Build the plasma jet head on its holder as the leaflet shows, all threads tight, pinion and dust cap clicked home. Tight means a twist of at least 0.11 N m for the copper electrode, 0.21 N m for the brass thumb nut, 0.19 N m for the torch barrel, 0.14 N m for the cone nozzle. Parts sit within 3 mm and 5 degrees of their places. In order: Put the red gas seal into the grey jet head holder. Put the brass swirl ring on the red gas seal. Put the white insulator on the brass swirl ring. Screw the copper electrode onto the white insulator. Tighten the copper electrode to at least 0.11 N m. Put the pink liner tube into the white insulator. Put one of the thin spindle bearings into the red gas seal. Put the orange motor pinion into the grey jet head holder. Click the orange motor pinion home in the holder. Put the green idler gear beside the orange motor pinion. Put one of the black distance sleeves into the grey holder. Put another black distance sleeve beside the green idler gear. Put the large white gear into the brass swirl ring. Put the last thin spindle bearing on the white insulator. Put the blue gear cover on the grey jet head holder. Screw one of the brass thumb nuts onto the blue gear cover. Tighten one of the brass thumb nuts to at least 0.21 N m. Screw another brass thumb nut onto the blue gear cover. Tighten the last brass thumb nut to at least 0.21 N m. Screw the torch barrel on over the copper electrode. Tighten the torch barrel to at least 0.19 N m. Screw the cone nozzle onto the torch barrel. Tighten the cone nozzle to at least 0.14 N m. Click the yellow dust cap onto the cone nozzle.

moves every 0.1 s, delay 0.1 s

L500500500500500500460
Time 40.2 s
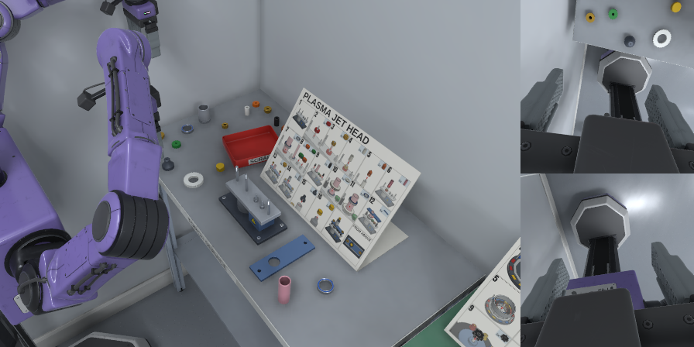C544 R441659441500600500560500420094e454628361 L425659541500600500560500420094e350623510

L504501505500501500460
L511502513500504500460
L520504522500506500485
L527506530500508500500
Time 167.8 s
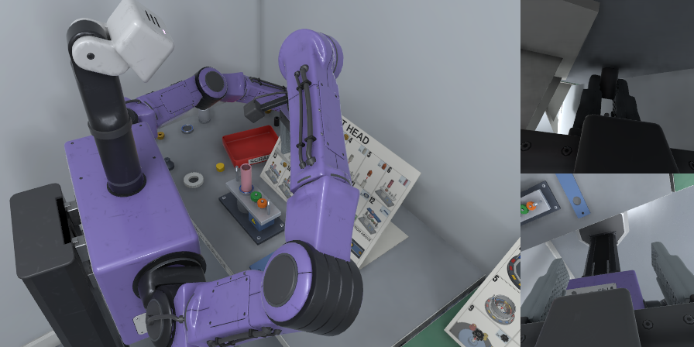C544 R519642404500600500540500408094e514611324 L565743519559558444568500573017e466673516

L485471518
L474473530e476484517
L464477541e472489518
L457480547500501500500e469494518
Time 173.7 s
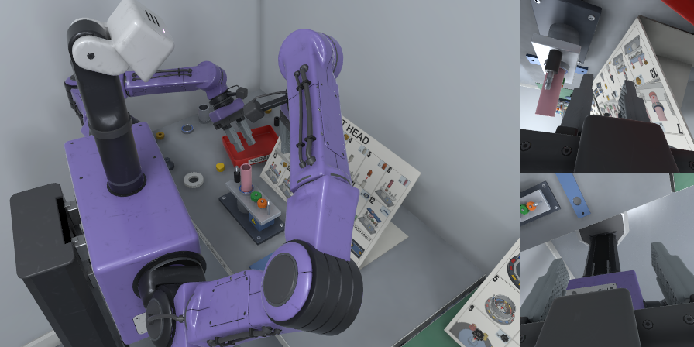C544 R519642404500600500540500408094e514611324 L494719511542578454574500567032e391673524

L525514569518506514500
L525514569518506514500
L526514569518506514500
L526514569519505514500
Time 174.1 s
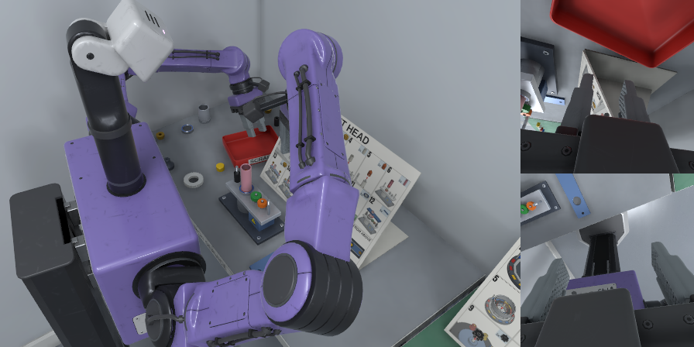C544 R519642404500600500540500408094e514611324 L502724533526591467578501562032e411658530

L525514569519505513500
L525513569519505513500
L524513568519506512500
L523514564518506511500
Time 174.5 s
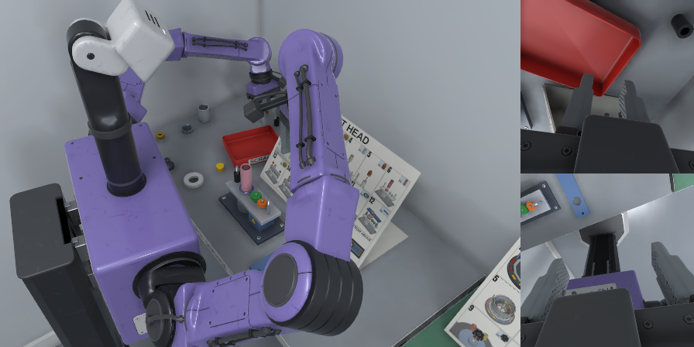C544 R519642404500600500540500408094e514611324 L510728554510598484581501558032e434652529

L519517552515505509500
L513523535511503506500
L507522520
L503516510
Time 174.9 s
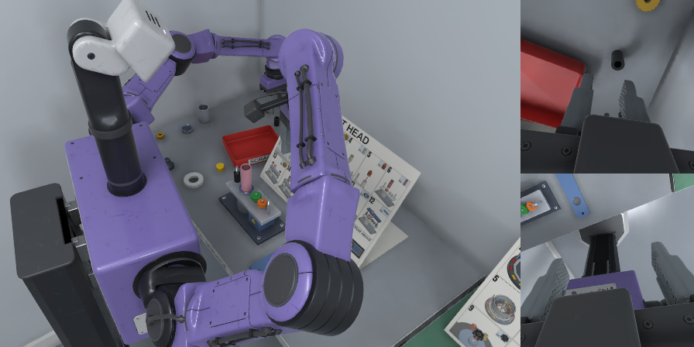C544 R520642404500600500540500408094e514611324 L517733570500600498584501554032e450656525

L500509505
hold
hold
hold
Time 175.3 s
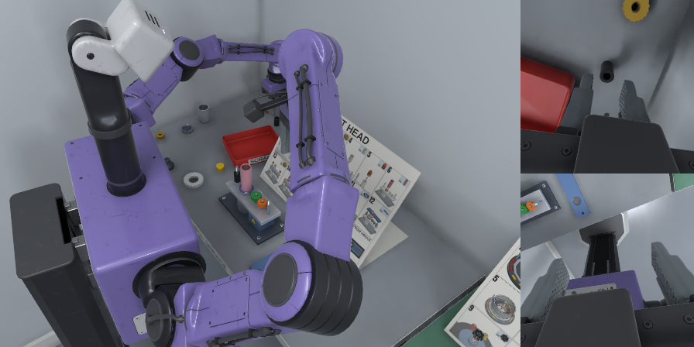C544 R519642404500600500540500408094e514611324 L517736571500600500584500554032e452658524

hold
hold
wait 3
L499511500e500508501
L499521500e501513500
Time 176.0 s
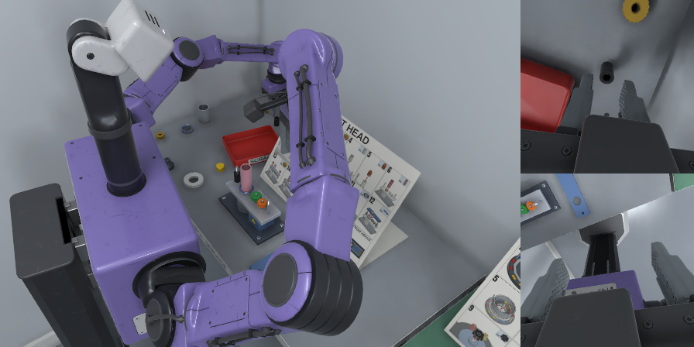C544 R519642404500600500540500408094e514611324 L517737572500600500584500554032e451658524

L499527501
L500526501
L500518500
hold
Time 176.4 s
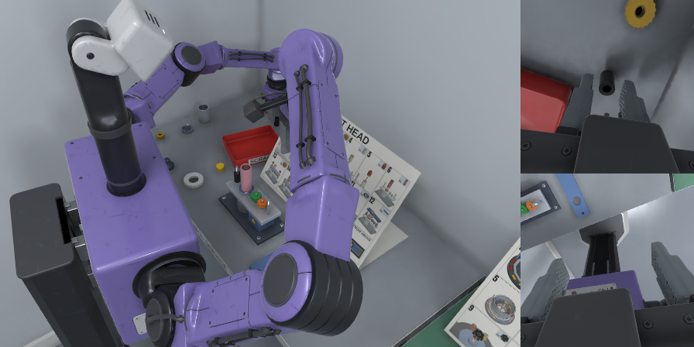C544 R519642404500600500540500408094e514611324 L517745572500600500584500554032e453663524

hold
hold
hold
hold
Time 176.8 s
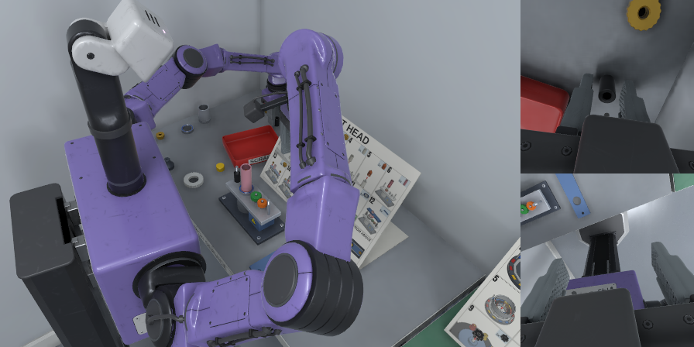C544 R519642404500600500540500408094e514611324 L516746572500600500584500554032e453663524

L500500500500500500468
hold
hold
hold
hold
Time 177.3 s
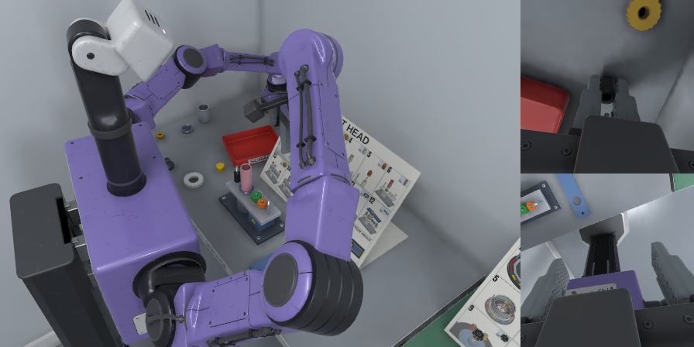C544 R519642404500600500540500408094e514611324 L516746572500600500584500554017e453663524

hold
L500497500
L500486497
L500472493
L499456484
L498445477e474465506
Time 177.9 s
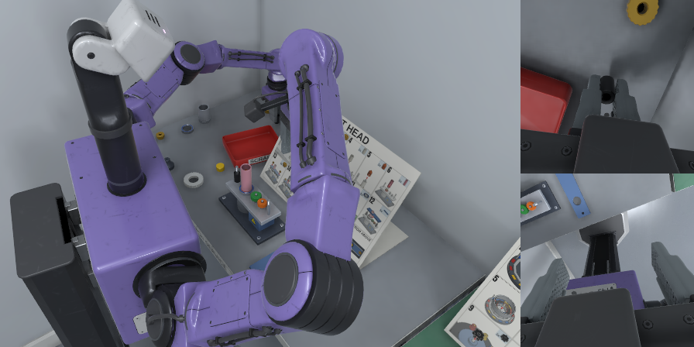C544 R519642404500600500540500408094e514611324 L517737569500600500584499554017e450658525

L497438471e471465505
L497436469
L497435468
L497435466
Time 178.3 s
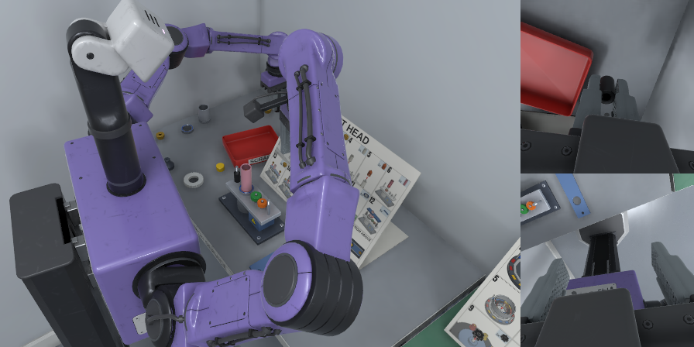C544 R519642404500600500540500408094e514611324 L516720561501600501584499554017e441647526

L496440461
L495448454e479476496
L495458446e480481497
L494466439
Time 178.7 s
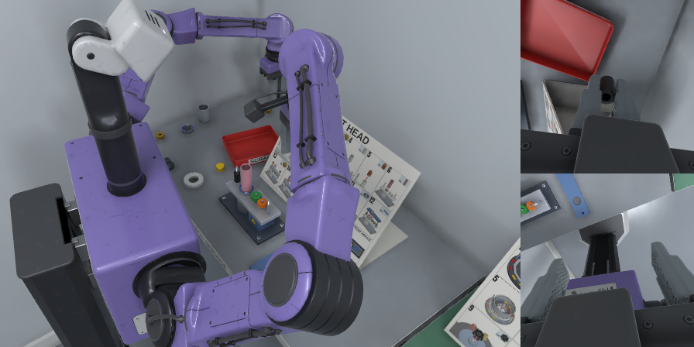C544 R519642404500600500540500408094e514611324 L515702547501600501584499554017e434639525

L494471434
L494475431
L494484429e491484493
L494494428e496487494
